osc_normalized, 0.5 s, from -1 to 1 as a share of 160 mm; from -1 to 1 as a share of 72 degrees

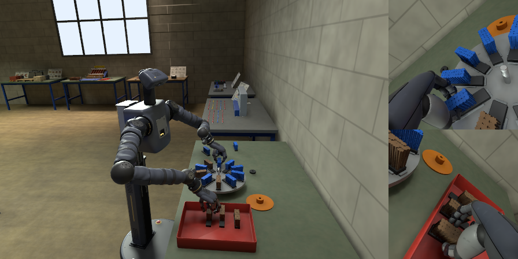R 484 -274 852, 0 0 -100, 98 21 0, 39, tips 15 20 124, 23 74 126, 6 74 126, -10 42 64, -22 40 58. L 436 156 907, 3 -2 -100, -98 -21 -2, 17, tips 14 -30 124, 23 -62 125, 5 -62 125, -10 -43 56, -22 -42 51. Base. Camera 761 -1270 1645, -31 89 -33, 95 32 -3

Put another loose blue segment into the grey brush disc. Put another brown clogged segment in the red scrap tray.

[0.002, 0.009, 0.049, 0.000, 0.000, 0.000, 0.20, 0.000, 0.000, 0.000, 0.000, 0.000, 0.000, 0.000, 0.000, 0.000, 0.001, -0.014, 0.006, 0.000, 0.000, 0.000, 0.000, 0.000, 0.002, 0.000, 0.000, 0.000, 0.94, -0.017, 0.123, 0.050, 0.010, -0.056, 0.023, 0.001, -0.067, 0.033, 0.000, 0.000, 0.000, 0.000, 0.000, 0.000, 0.000, 0.000, 0.000]
